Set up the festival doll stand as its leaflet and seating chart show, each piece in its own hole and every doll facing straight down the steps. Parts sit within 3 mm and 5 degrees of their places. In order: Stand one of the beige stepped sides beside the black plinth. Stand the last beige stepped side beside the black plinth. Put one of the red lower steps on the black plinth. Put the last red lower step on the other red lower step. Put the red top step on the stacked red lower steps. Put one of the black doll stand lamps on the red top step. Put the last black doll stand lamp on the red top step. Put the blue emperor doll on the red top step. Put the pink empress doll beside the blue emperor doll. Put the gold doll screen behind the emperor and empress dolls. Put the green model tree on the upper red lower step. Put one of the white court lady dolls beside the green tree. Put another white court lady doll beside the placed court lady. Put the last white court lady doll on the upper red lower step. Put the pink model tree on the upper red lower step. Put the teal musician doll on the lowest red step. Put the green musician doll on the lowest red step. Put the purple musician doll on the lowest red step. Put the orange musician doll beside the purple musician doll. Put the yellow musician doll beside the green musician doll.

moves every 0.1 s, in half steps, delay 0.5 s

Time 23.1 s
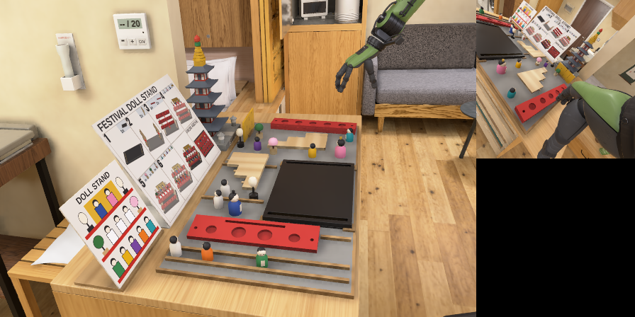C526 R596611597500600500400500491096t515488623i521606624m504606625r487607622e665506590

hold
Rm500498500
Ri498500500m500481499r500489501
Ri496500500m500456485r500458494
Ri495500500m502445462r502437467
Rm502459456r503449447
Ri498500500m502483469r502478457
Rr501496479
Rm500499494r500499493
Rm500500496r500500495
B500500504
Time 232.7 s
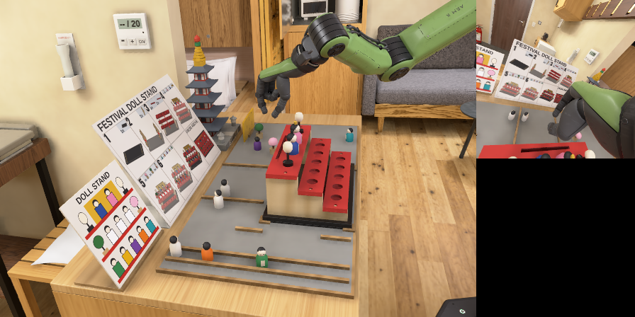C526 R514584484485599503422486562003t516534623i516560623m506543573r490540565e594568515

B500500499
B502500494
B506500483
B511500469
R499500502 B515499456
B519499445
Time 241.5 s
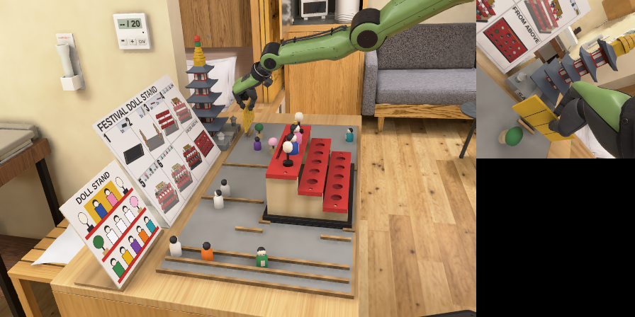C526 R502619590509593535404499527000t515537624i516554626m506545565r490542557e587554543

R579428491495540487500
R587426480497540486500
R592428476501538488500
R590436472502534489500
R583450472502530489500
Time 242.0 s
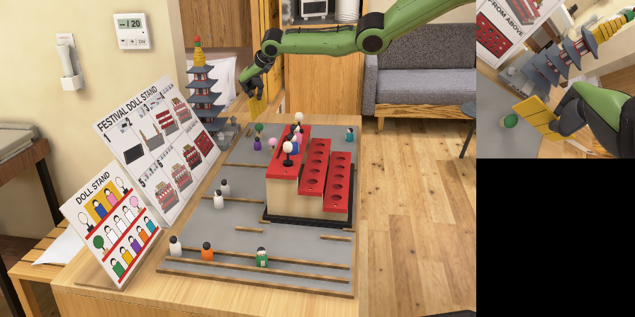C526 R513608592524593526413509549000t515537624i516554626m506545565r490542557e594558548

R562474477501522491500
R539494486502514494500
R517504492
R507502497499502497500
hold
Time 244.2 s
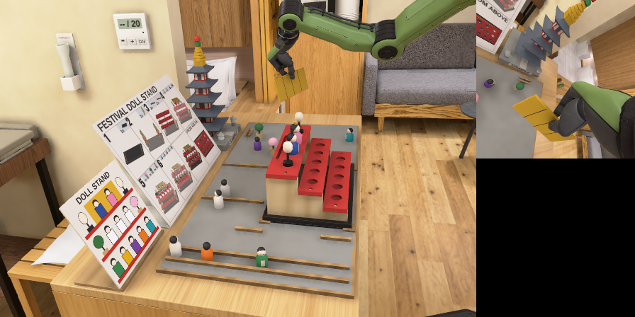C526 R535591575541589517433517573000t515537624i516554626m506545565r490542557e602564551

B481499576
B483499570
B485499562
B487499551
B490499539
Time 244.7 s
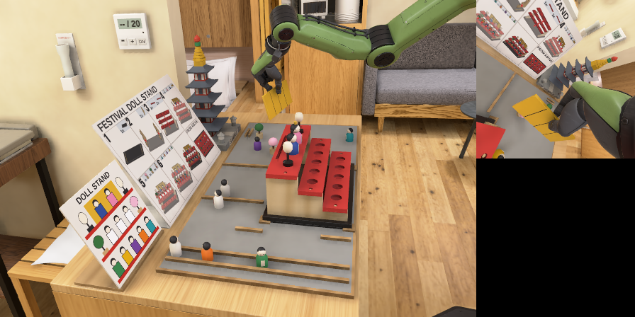C526 R520591534535589528415517550000t515537624i516554626m506545565r490542557e591564529

R499498502 B493500525
R499500502500502500500 B497500511
R498500503 B499500504
B501500505
hold
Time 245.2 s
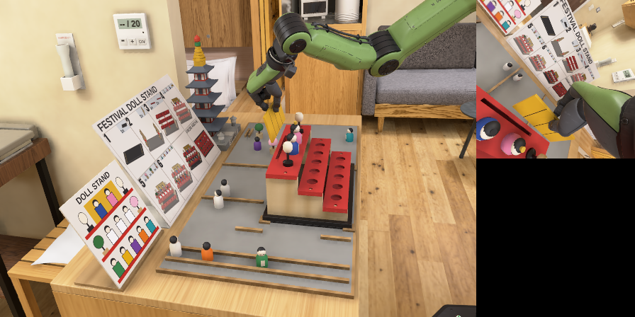C526 R517591502528589535407517531000t515537624i516554626m506545565r490542557e587564514

hold
hold
hold
hold
hold
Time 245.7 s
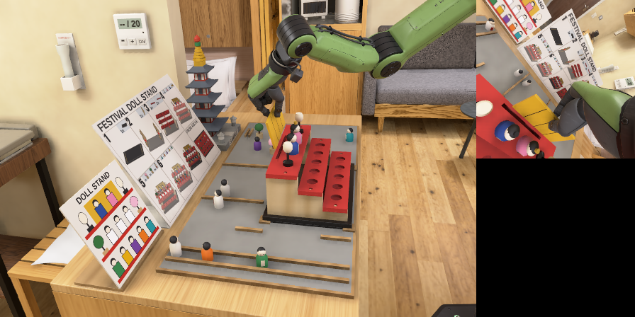C526 R516591494526589536405517527000t515537624i516554626m506545565r490542557e586564509

R501500498
hold
hold
hold
R504504498499500502500
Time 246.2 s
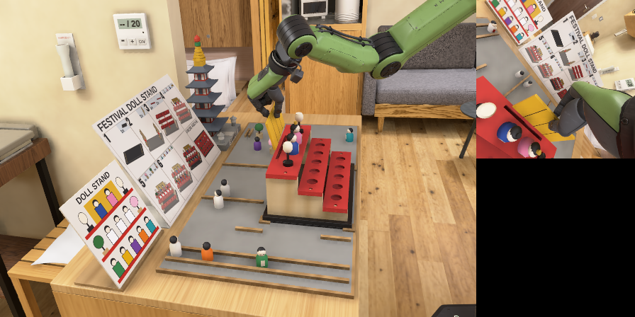C526 R517591494526589536405517527000t515537624i516554626m506545565r490542557e586564509

R509510494501498503500
R513514495499498504500
R514514497
R508514498
R501512498
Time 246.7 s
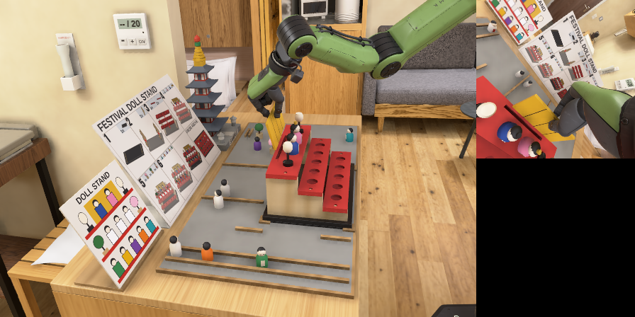C526 R517591494526590536405516527000t515537624i516554626m506545565r490542557e586564509

R497512501
R497508501
R497506501499500502500
R497502501
R497502501499500502500
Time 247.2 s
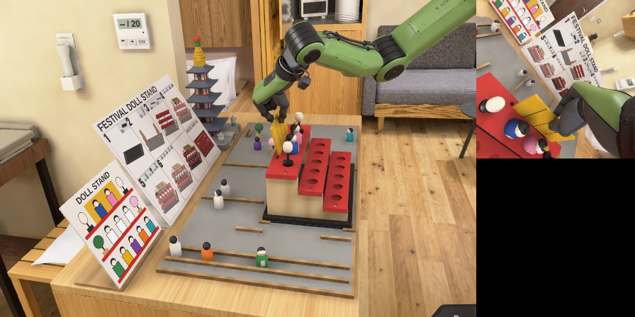C526 R519595493524590536405515526000t515537624i516554626m506545565r490542557e589566511

R498500499498500506500
R505500493496500512500
R510498490495500518500
R511498488493502517500t500506498i501492497
R508498488493502514500
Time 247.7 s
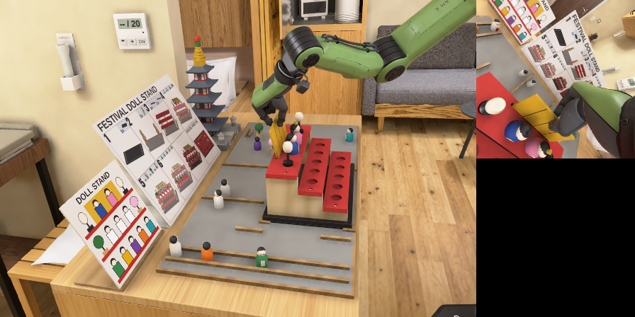C526 R518596493523590536404514526000t515537624i516554626m506545565r490542557e589567511

R507504493494500513500
R509510501496500512500
R511510505497502508500
R509506504498502506500
R508504503498500506500
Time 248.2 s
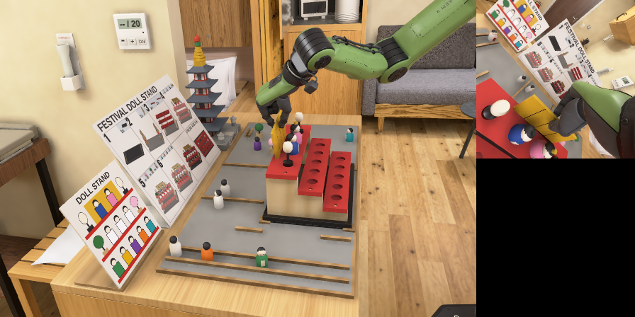C526 R519596491512594532404504526000t515537624i516553626m506545565r490542557e592569515

R506502502498500506500
R504502501
R503502499499500502500
hold
hold
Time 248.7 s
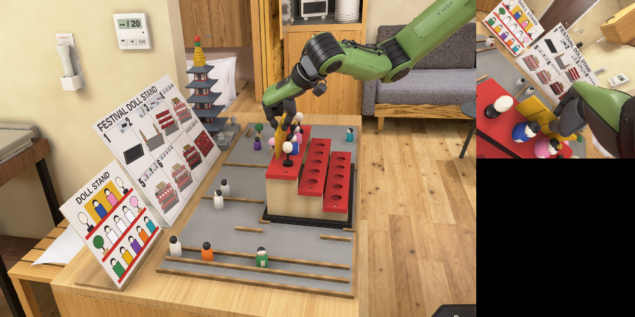C526 R521598492504596529404496527000t515536624i516553625m506545565r490542557e596570521

hold
Rt501503499i501497499
Rt500499500i500499500
Rt500498500i500501500
Rt500497500i500503500
Rt500497500i499504500
Rt500496500i499508500m500500502r500499502
Rt500498500r500499505
Rm500498505r500499506
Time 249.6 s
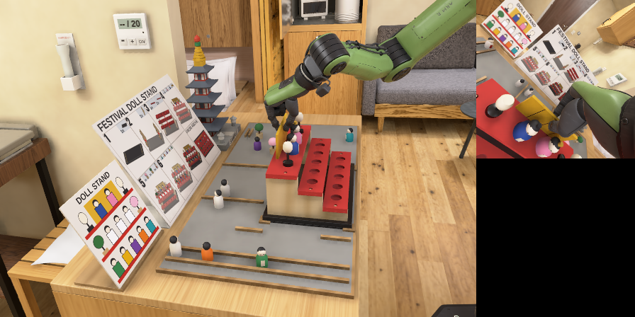C526 R522598492502596528404494527000t515535624i516554626m506545565r490542557e597570522

Rm500498505r500499505
Rm500500503r500499504
R500494500m500500502
R498488499m500500502
R500474500503500499500m500500502
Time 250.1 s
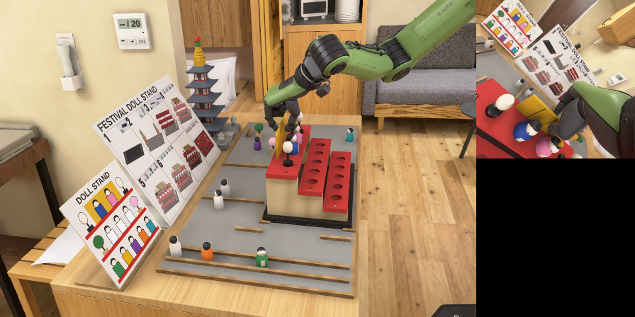C526 R522598492502596528404494527007t515531624i516562626m506544568r490541562e597570522

R503458499504500501500m500500502
R503458499504500501500m500501502
R501476498
hold
hold
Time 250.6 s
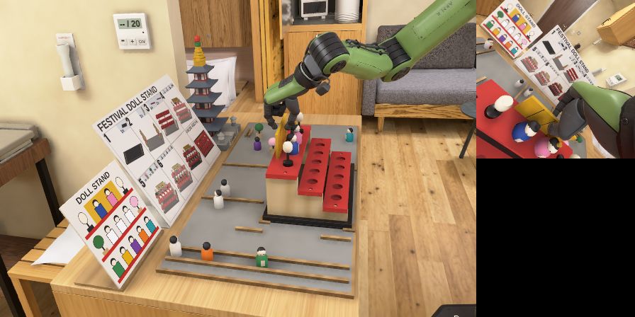C526 R522597492502596528404494527007t515531624i515563626m507543572r490540566e597570522

hold
hold
R484494513501504498500t500491501i499509500
R462490527504508498500t500488501i499512500
R437500549504512498500t500490500i500510500
R421514569505512496500
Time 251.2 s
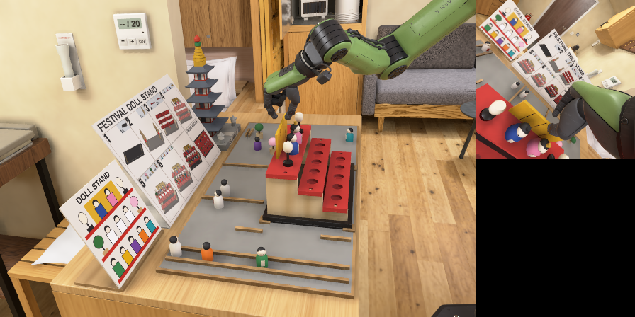C526 R522590492502595530404494527007t515531624i515562626m507544574r490540566e594568521

R417530589505512496500
R422540599505512496500
R438556601504510498500
R453568601504506498500
R471580594502504497500
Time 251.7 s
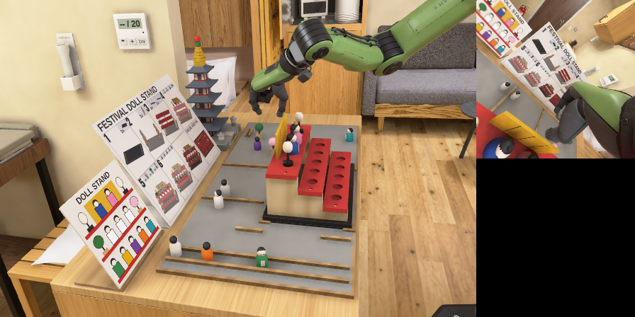C526 R513590499506594532406495533024t515520625i515573626m507544574r490540566e591565520

R484586591502502497500
R499588587
R509582579501500498500
R512568560501498498500
R508548535500494500500
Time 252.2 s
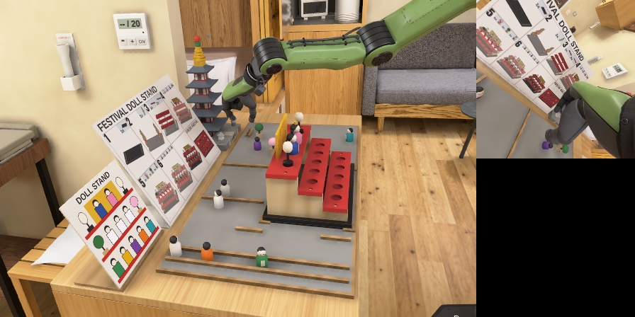C526 R496606526514593535409498541025t515520624i515574626m507544574r490540566e584558518

R504526515
hold
hold
hold
B502500495
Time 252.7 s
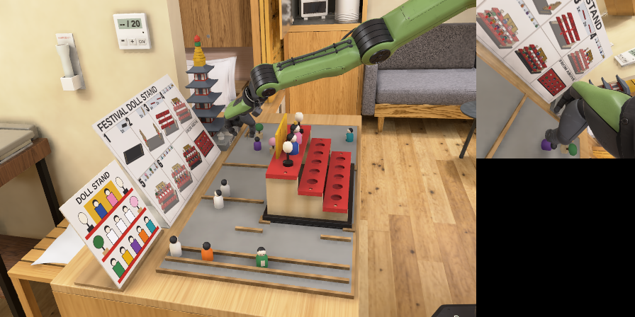C526 R497625543516592535408501540025t515520624i515574626m507544574r490540566e583557517

B506500481
B512500463
R501502503 B517499448
B520499441
B518499445
R500500500 B514499459
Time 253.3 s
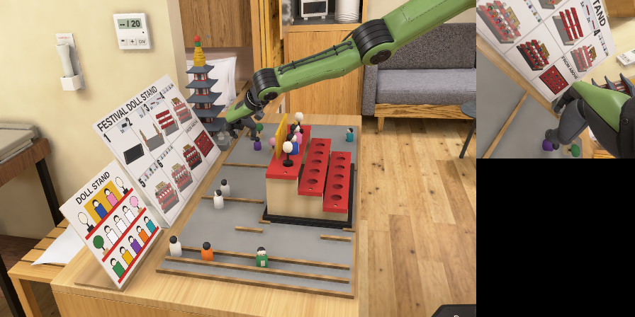C526 R498626544515592536408500539025t515520624i515574626m507544574r490540566e583557518

R501498498 B507500478
hold
R501496496
hold
hold
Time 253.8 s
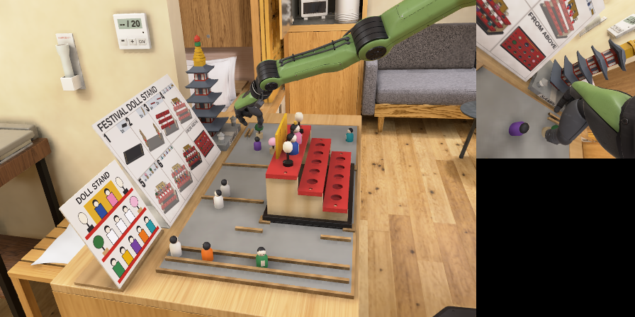C526 R507626574522592532417500556025t515520624i515574626m507544574r490540566e586557533

hold
hold
R501500498
hold
hold
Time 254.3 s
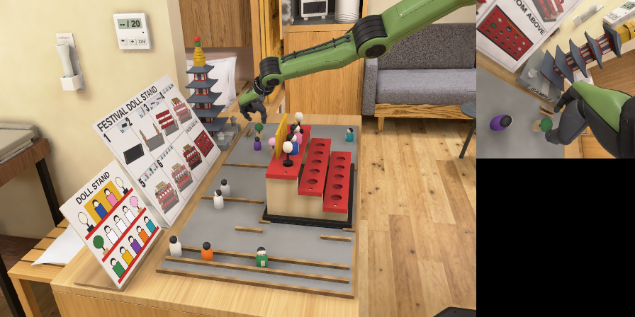C526 R508626577522592532418500558025t515520624i515574626m507544574r490540566e586557533

hold
R502508504
R505518506499500502500
R509528508496500502500
R508532510495500504500
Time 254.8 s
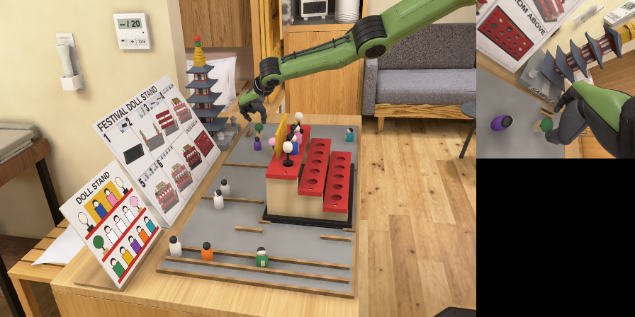C526 R508626577522592532418500558025t515520624i515574626m507544574r490540566e587557533

R506526509
R504518508498498503500
R502508504
hold
hold
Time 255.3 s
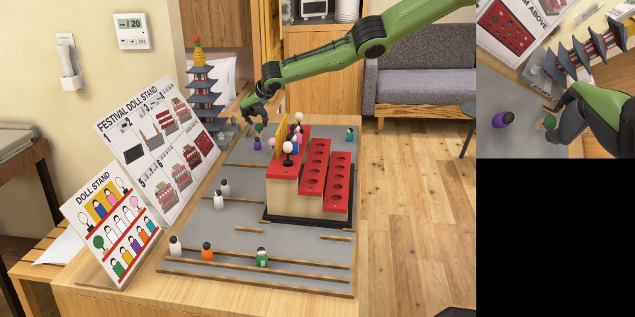C526 R510630579522593530418500558025t515520624i515574626m507544574r490540566e586557533

Rt500505500i500494500
hold
Rt500505500i500494500
Rt500504500i500494500
Rt500504500i500494500
Rt500499500i500498499
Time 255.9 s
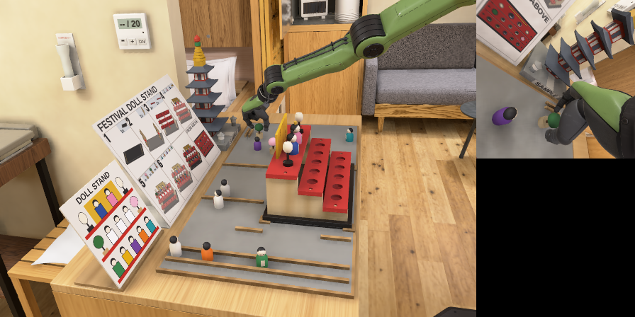C526 R510633580520594529418500557024t515520624i515574626m507544574r490540566e585556531

Rt500504499i500495498m500500499r500500499
Rm500500497r500500497
Rt500506499
Rt501505499m500500497r500500497
Rm500500497r500501498
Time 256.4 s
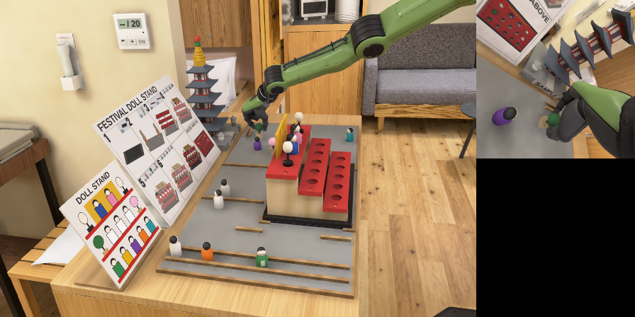C526 R510633580520594529418500557015t515525625i515566626m507544574r490540566e585556531

Rr500501498
hold
R500494500
R500482500e500482500
R500464500e500468500
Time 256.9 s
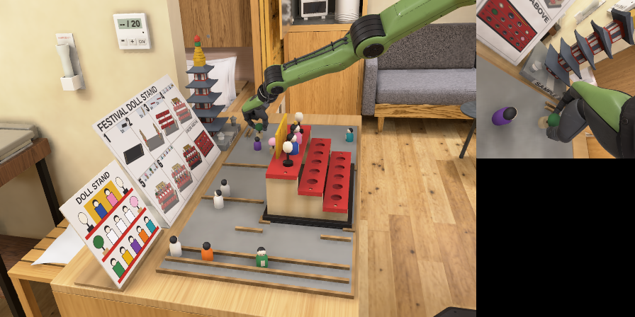C526 R510633580520594529418500557015t515525624i515566625m507544571r490540562e585556531

R503454499e502458501
R503456499e500454500
R503468499e498466499
R501484498
hold
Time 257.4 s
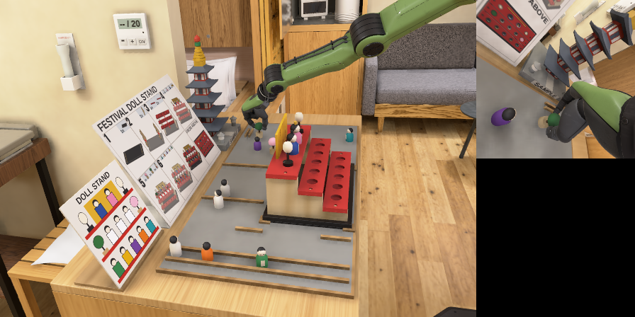C526 R510631580520594529418500557015t515525624i515566625m507544569r490541561e585553531

Rt499504499m500500499
hold
R500498500
R496496495500498500500
R478486475501492503500
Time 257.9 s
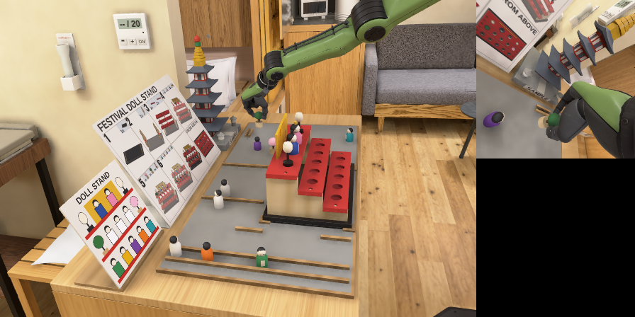C526 R510623580520594529418500557015t515525624i515566625m507544569r490541561e585546531

R458472452501484503500
R444460425502476504500
R439452405504472505500
R444450394503468507500
R450444393503468507500
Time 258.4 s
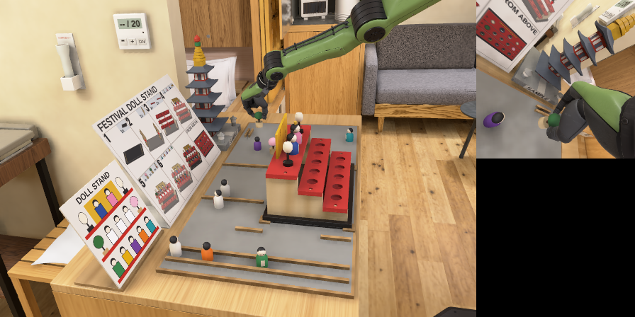C526 R510623579519594529417500556015t514525624i515566625m507544568r490541561e585546531

R455438392503470507500
R461434391503470507500
R475436391504470508500
R488438390505470506500
R503440386504470505500
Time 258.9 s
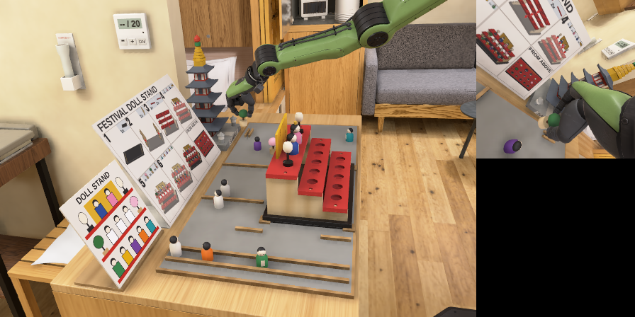C526 R496613560509594534408495538015t514525624i515566625m507544568r490541561e586549529

R513440383504470505500
R524446381504470505500
R534452383503470502500t501505499
R548458385504470501500
R558462387504470498500
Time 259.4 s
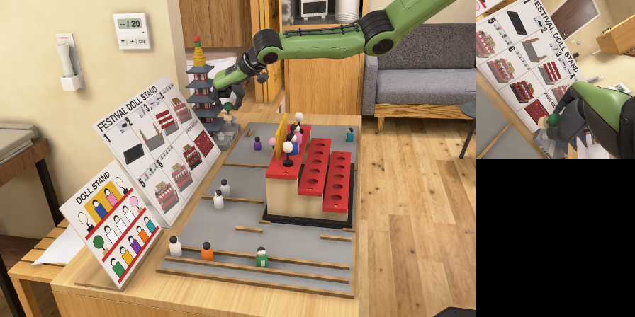C526 R488596533494592538401488511015t514525624i515566625m507544568r490541561e588554525

R570470391502470497500
R578478391502470494500
R585490398502470489500
R587496405502472487500
R594508412503472485500
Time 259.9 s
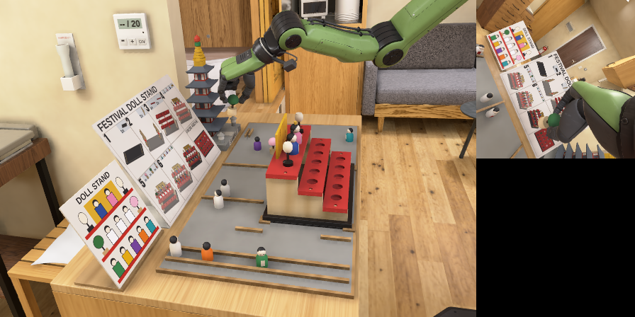C526 R496581500479590537403485481015t514525624i515566625m507544568r490541561e593562518

R599522420500470486500
R592554433500470486500
R576584446501474488500
R549608468498482492500
R523614487498488496500
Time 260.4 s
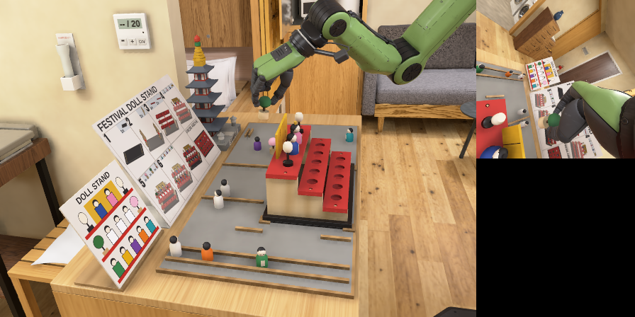C526 R514577477476591533410491458015t515525624i515566625m507544568r490541561e600569509

R511596498
R507568500498496499500
R506538499
R503518499
hold
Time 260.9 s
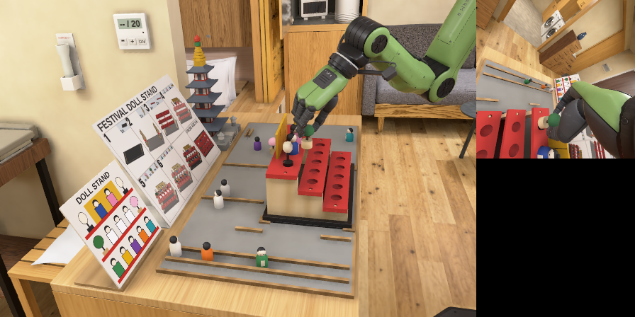C526 R535595461477593528422500438015t515525624i515566625m507544568r490541561e619580502

hold
hold
hold
hold
hold
